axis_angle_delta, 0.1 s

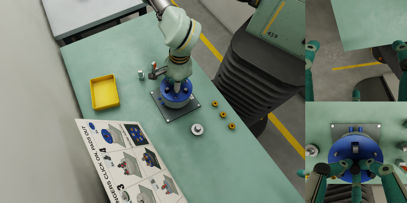R 450 -191 128, 0 0 -100, -77 -64 0, 12, tips 0 -16 146, 10 7 146, -12 8 146. L 487 304 217, 0 0 -100, 0 -100 0, 142, tips 0 82 147, 71 -41 147, -71 -41 147. Base. Camera 731 3 689, -28 -34 -90, -68 73 -6

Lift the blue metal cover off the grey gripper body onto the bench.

right position: 0.0 0.0 0.9; rotation: -0.06 -0.47 0.88 0.1; gripper: 2.7; thumb: 0.0 3.0 -1.9; index: -3.2 -2.1 -3.1; middle: 3.3 -2.1 -3.0
left position: 0.0 0.0 0.0
base: 0.0 0.0 0.0
